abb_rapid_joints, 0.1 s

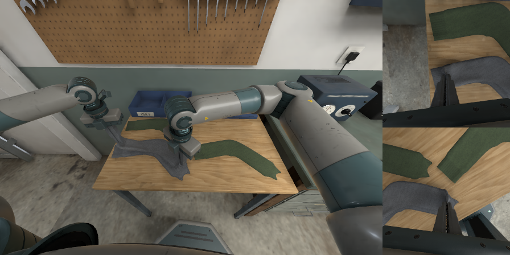R joints 87 6 -87 122 -93 93 -27, 389 76 64, 3 3 -100, -60 -80 -4, 3. L joints 78 73 -76 126 89 -92 66, 461 384 61, 1 -4 -100, 23 -97 4, 2. Torso joints 609. Base. Head 6 46. Camera 134 12 534, 68 8 -73, 11 -99 0
T_ROB_R: MoveAbsJ [87.2,5.6,-87.4,122.3,-93.4,92.5,-26.9], vmax, fine, tool0;
T_ROB_R: g_MoveTo 3.3;
T_ROB_L: MoveAbsJ [77.7,72.8,-75.7,126.0,89.2,-92.0,65.9], vmax, fine, tool0;
T_ROB_L: g_MoveTo 2.4;
Set_torso [608.7];
Set_base [0.0,0.0,0.0];
Set_head [6.4,46.3];

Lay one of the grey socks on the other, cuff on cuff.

T_ROB_R: MoveAbsJ [84.9,3.9,-90.8,124.2,-97.1,91.0,-23.1], vmax, fine, tool0;
T_ROB_R: g_MoveTo 5.8;
T_ROB_L: MoveAbsJ [74.2,75.7,-77.3,128.9,86.1,-88.3,65.9], vmax, fine, tool0;
T_ROB_L: g_MoveTo 0.0;
Set_torso [606.5];
